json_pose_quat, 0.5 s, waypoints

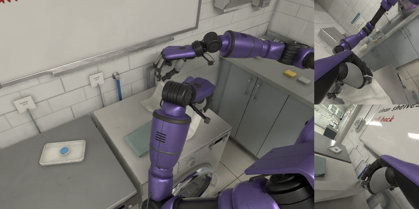R 902 144 169, 21 36 -91, 54 73 41, 0, tips 30 73 215, 42 99 219, 10 97 217, -17 75 98, -38 73 89. L 576 143 171, 18 -26 -95, -25 92 -30, 0, tips 25 -70 218, 43 -90 220, 11 -91 220, -18 -75 98, -39 -74 89. Camera 60 766 898, 61 -43 -67, -57 -82 1
{"right": {"position": [0.902, 0.144, 0.169], "rotation": [0.048, 0.301, 0.930, 0.207], "gripper": 0.000, "thumb": [0.030, 0.073, 0.215], "index": [0.042, 0.099, 0.219], "middle": [0.010, 0.097, 0.217], "ring": [-0.017, 0.075, 0.098], "little": [-0.038, 0.073, 0.089]}, "left": {"position": [0.576, 0.143, 0.171], "rotation": [0.072, -0.137, 0.978, -0.141], "gripper": 0.000, "thumb": [0.025, -0.070, 0.218], "index": [0.043, -0.090, 0.220], "middle": [0.011, -0.091, 0.220], "ring": [-0.018, -0.075, 0.098], "little": [-0.039, -0.074, 0.089]}}

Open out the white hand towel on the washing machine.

{"right": {"position": [0.901, 0.114, 0.139], "rotation": [0.045, 0.298, 0.934, 0.190], "thumb": [0.030, 0.100, 0.204], "index": [0.039, 0.083, 0.213], "middle": [0.009, 0.084, 0.211], "ring": [-0.018, 0.076, 0.097], "little": [-0.037, 0.072, 0.089]}, "left": {"position": [0.576, 0.113, 0.144], "rotation": [0.069, -0.140, 0.979, -0.129], "thumb": [0.030, -0.108, 0.203], "index": [0.037, -0.073, 0.213], "middle": [0.009, -0.073, 0.210], "ring": [-0.018, -0.075, 0.097], "little": [-0.038, -0.073, 0.089]}}
